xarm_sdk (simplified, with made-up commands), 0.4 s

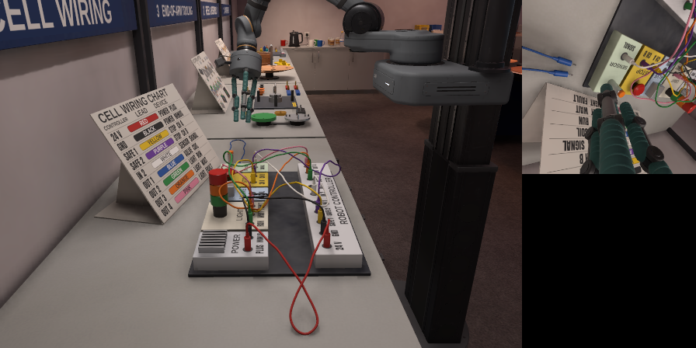R 548 -68 168, 6 50 -86, -93 34 13, 28. Base. Camera 458 1173 475, 3 -93 -37, -100 -2 -2
arm.set_servo_cartesian([547.8, -68.4, 167.7, 171.2, 29.0, -114.6])
arm.set_gripper_position(184)
base.move(0.0, 0.0, 0.0)

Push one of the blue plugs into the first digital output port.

arm.set_servo_cartesian([555.4, -116.5, 97.4, 160.5, 32.4, -131.0])
